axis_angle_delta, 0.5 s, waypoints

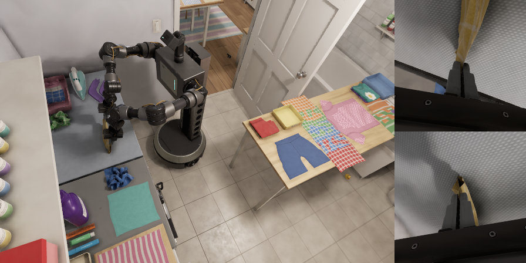R 614 -62 944, 33 -9 -94, -91 24 -34, 2. L 670 144 944, 33 -8 -94, -91 24 -34, 2. Base. Camera 767 1013 2238, -40 -40 -83, -80 60 9

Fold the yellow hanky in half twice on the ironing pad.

right position: -4.0 1.0 -2.7; rotation: -0.28 -0.96 0.00 9.6; gripper: 0.3
left position: -4.0 1.1 -2.7; rotation: -0.29 -0.96 0.00 9.7; gripper: 0.3
base: 0.0 0.0 0.0
